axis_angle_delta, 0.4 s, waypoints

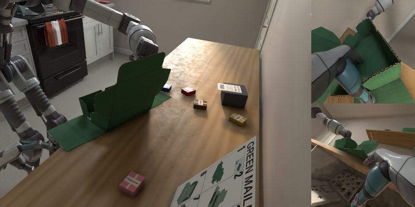R 503 -363 764, 65 55 -53, 40 34 85, 119, tips 21 -14 152, 30 130 153, 6 130 155. L 697 10 872, 20 -6 -98, 19 98 -2, 115, tips 23 10 151, 30 -121 156, 6 -130 154. Base. Camera 1086 -780 1416, -29 80 -52, 92 38 7

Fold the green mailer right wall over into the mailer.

right position: 0.3 0.9 0.6; rotation: 0.04 1.00 -0.04 0.1; thumb: 0.0 0.0 0.0; index: 0.0 0.0 0.1; middle: 0.0 0.0 0.0
left position: 0.0 0.1 -0.8; rotation: 0.27 0.30 0.92 0.2; gripper: 11.4; thumb: 0.2 -0.1 0.0; index: 0.0 -0.1 -0.1; middle: 0.0 0.0 0.0
base: 0.0 0.0 0.0
